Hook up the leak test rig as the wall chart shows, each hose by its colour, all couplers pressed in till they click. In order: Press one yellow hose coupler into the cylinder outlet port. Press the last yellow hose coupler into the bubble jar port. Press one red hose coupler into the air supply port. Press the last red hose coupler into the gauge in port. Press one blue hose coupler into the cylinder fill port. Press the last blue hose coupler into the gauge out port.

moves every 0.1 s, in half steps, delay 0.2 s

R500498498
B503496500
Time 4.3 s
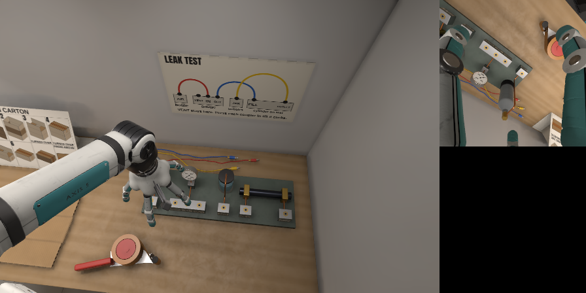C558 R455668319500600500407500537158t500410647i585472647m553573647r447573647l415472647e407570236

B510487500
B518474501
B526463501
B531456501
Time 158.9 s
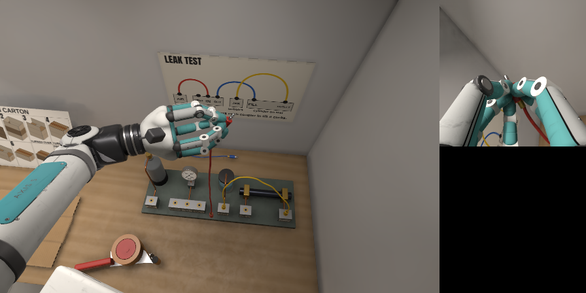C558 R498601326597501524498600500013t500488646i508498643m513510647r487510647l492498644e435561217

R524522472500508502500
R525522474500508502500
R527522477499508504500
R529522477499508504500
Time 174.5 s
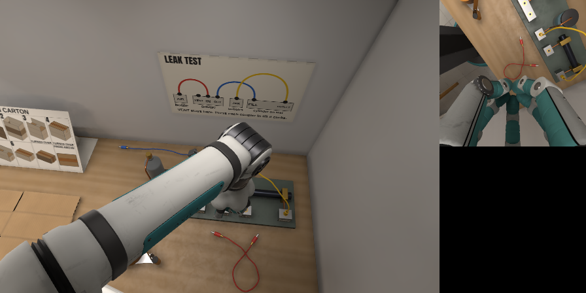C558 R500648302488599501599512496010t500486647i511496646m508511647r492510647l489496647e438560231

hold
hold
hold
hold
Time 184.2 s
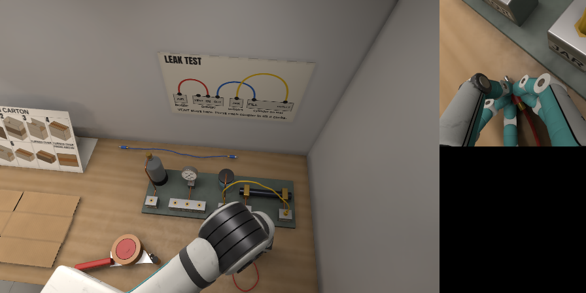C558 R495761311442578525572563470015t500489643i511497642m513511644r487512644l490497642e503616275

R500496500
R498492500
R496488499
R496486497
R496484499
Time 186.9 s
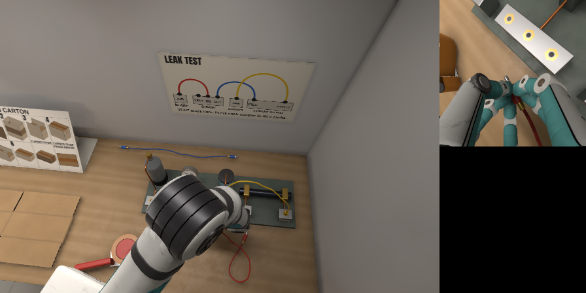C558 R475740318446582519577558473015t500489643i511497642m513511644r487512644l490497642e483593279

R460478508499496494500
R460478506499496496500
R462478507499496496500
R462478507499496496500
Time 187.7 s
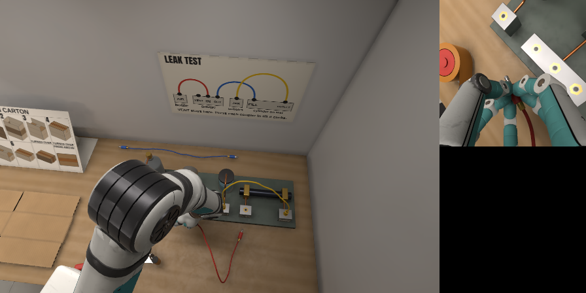C558 R459732322451586514583551476015t500489643i511497642m513511644r487511644l490497642e468584280

R462480507498492489500
R460480508498492489500
R458482508498492489500
R458480506498492491500
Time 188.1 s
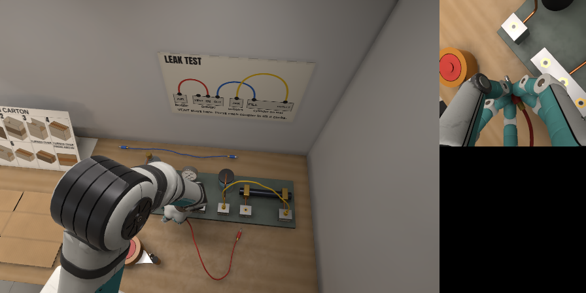C558 R449728324458590510588543480015t500489643i511497642m513511644r487511644l490497642e457579279

R462482507498492491500
R468486506500494492500
R477490504499496494500
R490494500
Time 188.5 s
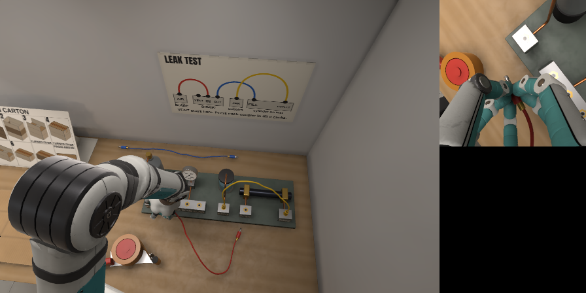C558 R442725326464593507592537484015t500489643i511497642m513511644r487511644l490497642e451576277

hold
hold
hold
hold
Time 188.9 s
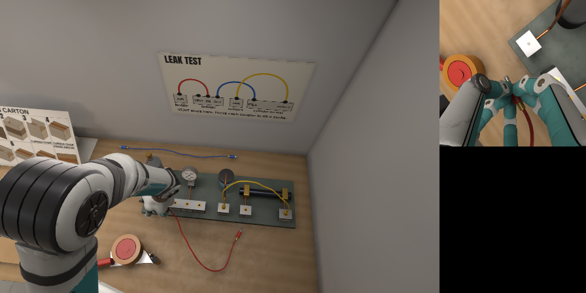C558 R439724327466594505593534485015t500489643i511497642m513511644r487511644l490497642e448575277

R503498496
hold
hold
hold
R492500498500498500500
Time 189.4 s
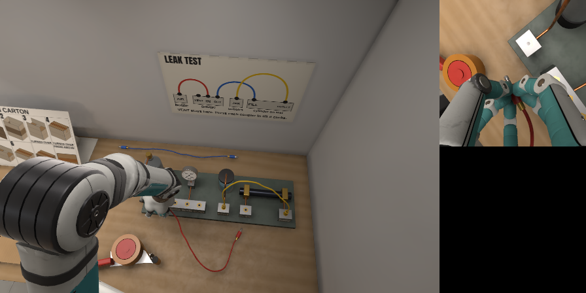C558 R439724327466594505593534485015t500489643i511497642m513511644r487511644l490497642e448575277

R482500498
R472500499502496500500
R465498499504494501500
R462496499504494501500
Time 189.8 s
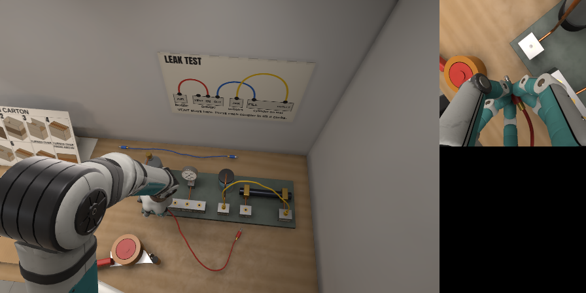C558 R436724327466594505593534486015t500489643i511497642m513511644r487511644l490497642e447575277

R462496499504496501500
R461496501504494499500
R459496500504494499500
R457498500504494501500
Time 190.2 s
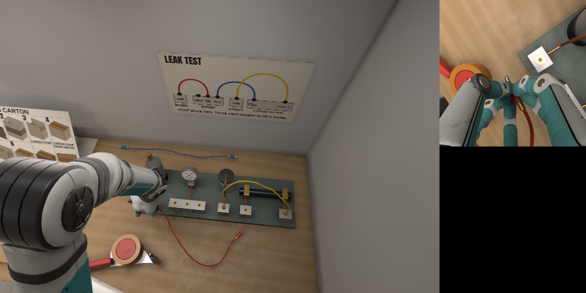C558 R428724327466594506593534491015t500489643i511497642m513511644r487511644l490497642e443575277

R459498500504494501500
R462498499504494499500
R462498499504494499500
R461500501504494499500
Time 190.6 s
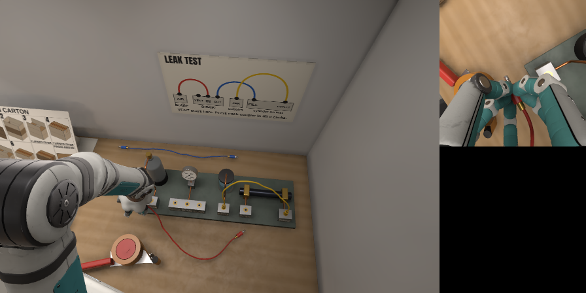C558 R417724328467594507594534497015t500489643i511497642m513511644r487511644l490497642e437574277

R461500502506494499500
R461498501506492499500
R461498501505492497500
R459500500505494497500
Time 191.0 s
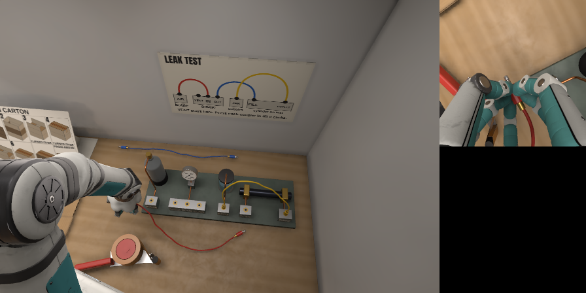C558 R410724329467594509595533502015t500489643i511497642m513511644r487511644l490497642e433574277

R459500500506494499500
R459500500506494499500
R462500499507494497500
R468500498
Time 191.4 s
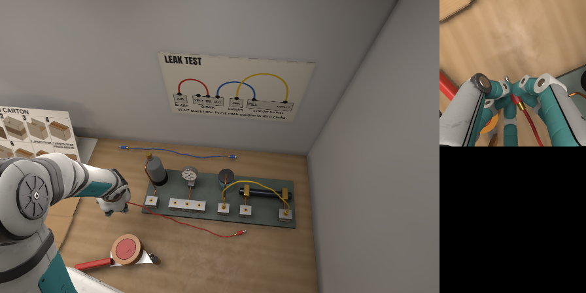C558 R399725329469594511595530509015t500489643i511497642m513511644r487511644l490497642e427575277

R478500498504496499500
R490498500
hold
hold
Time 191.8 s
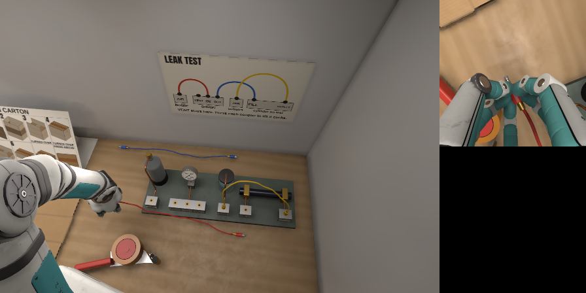C558 R394725330470595513595528513015t500489643i511497642m513511644r487511644l490497642e424575277

hold
hold
hold
hold
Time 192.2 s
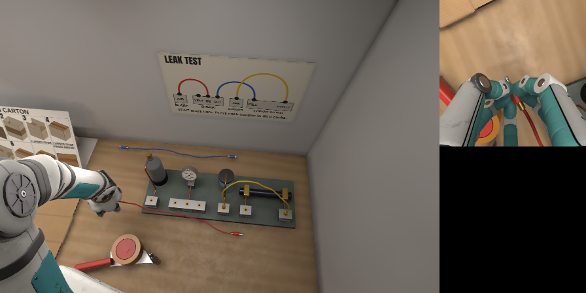C558 R394725330470594513595528513015t500489643i511497642m513511644r487511644l490497642e424575277

R505498497503500496500
R511496498507502493500
R515494499513502488500
R518494500513502484500
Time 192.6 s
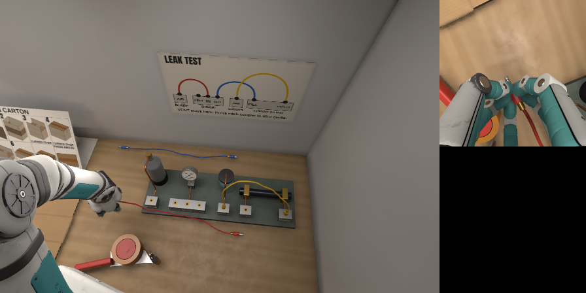C558 R395725330472595514595527513015t500489643i511497642m513511644r487511644l490497642e424575276

R518496500516500483500
R521498498516500483500
R520498500516498483500
R520498502516498483500
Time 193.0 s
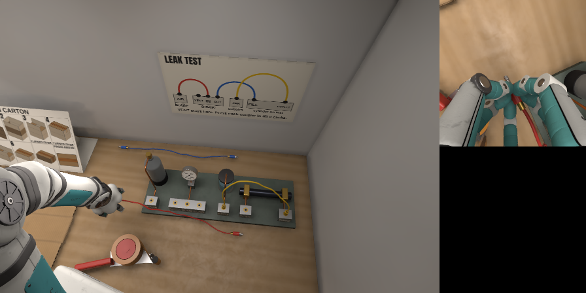C558 R399724331484595526598513514015t500489643i511497642m513511644r487511644l490497642e422573272

R522498502514498482500
R522498500514498482500
R520500500514496482500
R518502502512496480500
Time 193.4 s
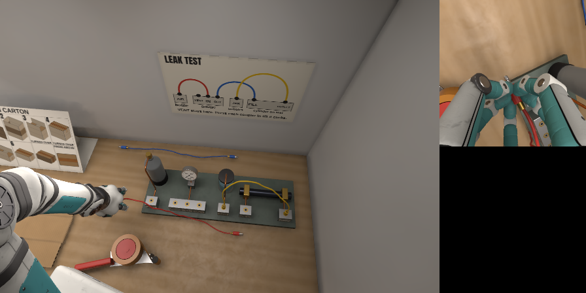C558 R403724332494594534599500516015t500489643i511497642m513511644r487511644l490497642e421572271

R520502502512496480500
R520502502510494480500
R520502504510494482500
R520504504510494482500
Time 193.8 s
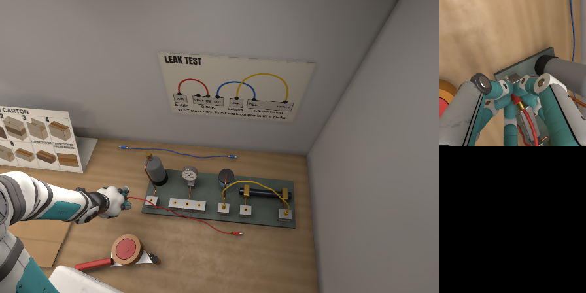C558 R408724333506590543597484519015t500489643i511497642m513511644r487511644l490497642e418573271

R518506503508492479500
R516504503508492479500
R518504503508492481500
R518506503506492481500
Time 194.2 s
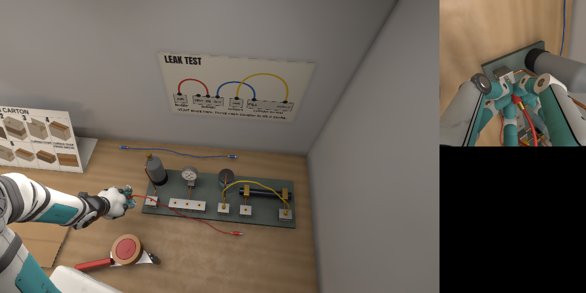C558 R412725335518585549591467523015t500489643i511497642m513511644r487511644l490497642e414575274

R516506503506490481500
R516506503504490480500
R516504503504490480500
R516504503504488480500
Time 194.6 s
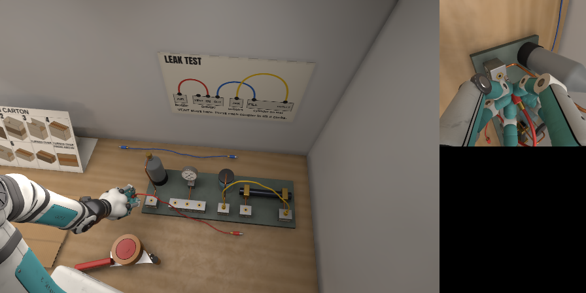C558 R415727336525581554585455528015t500489643i511497642m513511644r487511644l490497642e412578277

R516506503504488480500
R516508503502488480500
R514508503502488480500
R514508503502488480500
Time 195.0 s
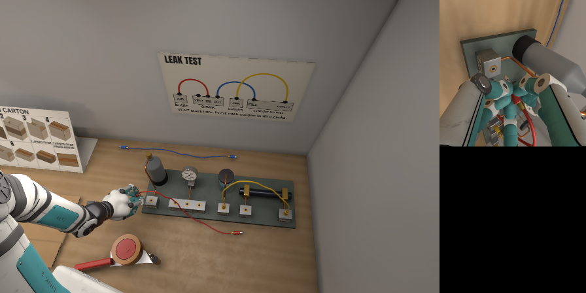C558 R419728337533574558573441534015t500489643i511497642m513511644r487511644l490497642e409582281

R513508505502488482500
R516508503500488482500
R516508503500488482500
R512510502500488482500
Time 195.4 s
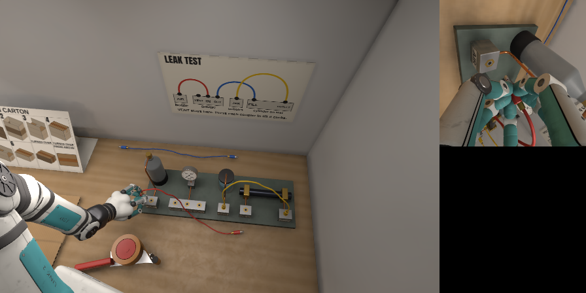C558 R422730338538569561560431540015t500489643i511497642m513511644r487511644l490497642e406586285

R510512502500488482500
R510516502500488482500
R508520500498488481500
R506524499498488481500
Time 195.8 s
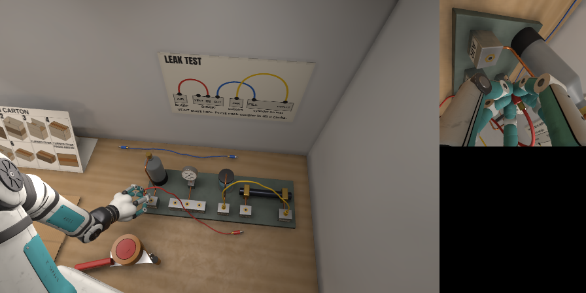C558 R424733339541565564548425545014t500489643i511497642m513511644r487511644l490497642e405590288

R506522499499490485500
R504518499498492491500
R503510496
R503502496500498498500
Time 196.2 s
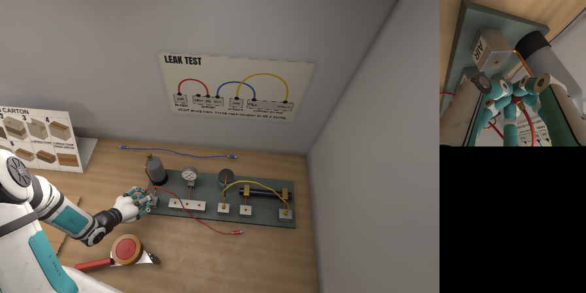C558 R426738340543561566535421550014t500489643i511497642m513511644r487511644l490497642e402597293

hold
R500498498
hold
hold
R500500498
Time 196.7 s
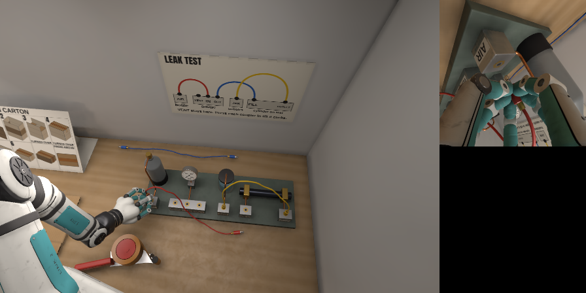C558 R426739340543561567533420551014t500489643i511497642m513511644r487511644l490497642e401599294

R500504498
R500510498
R500512498
R502514498
R502514498
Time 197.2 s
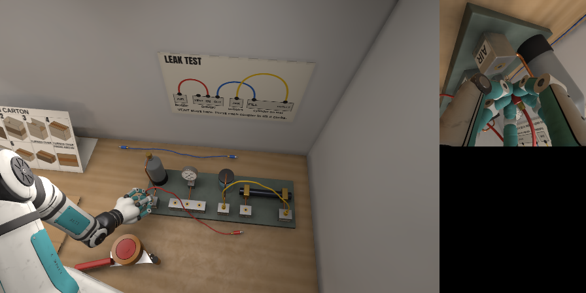C558 R426741340543561567533421551014t500489643i511497642m513511644r487511644l490497642e400601295

R502510498
R502506498
hold
hold
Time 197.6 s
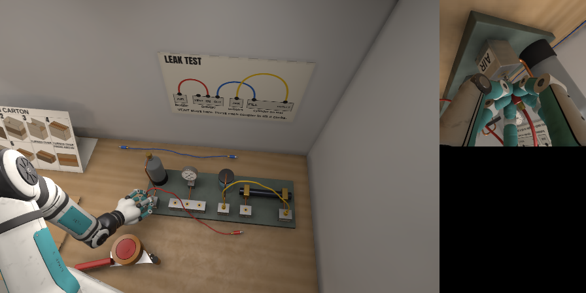C558 R426743340543561567533421551014t500489643i511497642m513511644r487511644l490497642e400604296

hold
R501498496
R499498494
hold
R503500496
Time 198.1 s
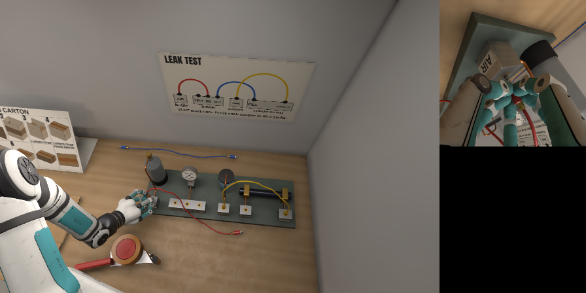C558 R426744340543561567533421551014t500489643i511497642m513511644r487511644l490497642e399604296

R502504498
R500506498
R498504498
R500504498
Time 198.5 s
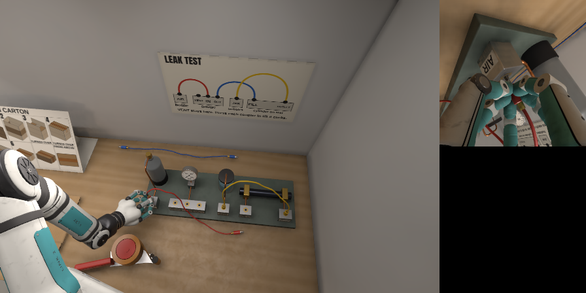C558 R426745340543561567533421551014t500489643i511497642m513511644r487511644l490497642e399605297

hold
hold
hold
hold
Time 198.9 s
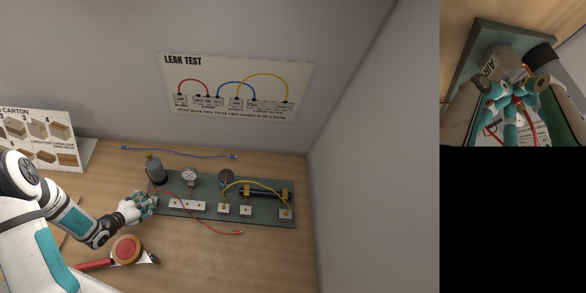C558 R425745340543560567533420551015t500489643i511497642m513511644r487511644l490497642e399605297

hold
hold
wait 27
R501504496
R501506496
